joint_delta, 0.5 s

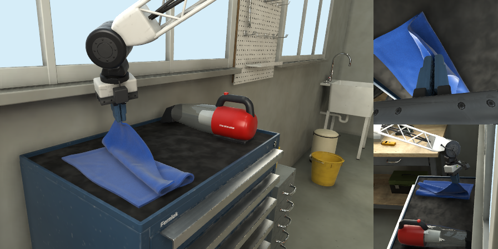R joints -25 9 16 97 -18 57 59, 768 300 1078, 16 -22 -96, -41 -90 14, 3. Camera 191 769 1267, 58 -77 -28, -79 -61 3

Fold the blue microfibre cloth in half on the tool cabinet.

R434574510425331536706498
